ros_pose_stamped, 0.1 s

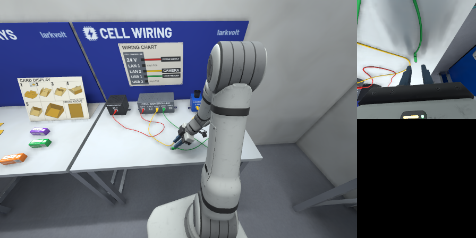R 431 15 57, 9 60 -79, -99 15 0, 26. Base. Head -16 43. Camera 2 126 654, 70 -21 -68, -28 -96 0
pose: {position: {x: 0.4310, y: 0.0153, z: 0.0566}, orientation: {x: -0.618, y: 0.717, z: 0.209, w: 0.245}}
gripper: {position: 0.0257}
base: {forward: 0.0000, left: 0.0000, turn_left: 0.000}
head: {pan: -0.287, tilt: 0.746}

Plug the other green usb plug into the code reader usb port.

pose: {position: {x: 0.4334, y: 0.0241, z: 0.0394}, orientation: {x: -0.620, y: 0.715, z: 0.211, w: 0.246}}
head: {pan: -0.285, tilt: 0.746}
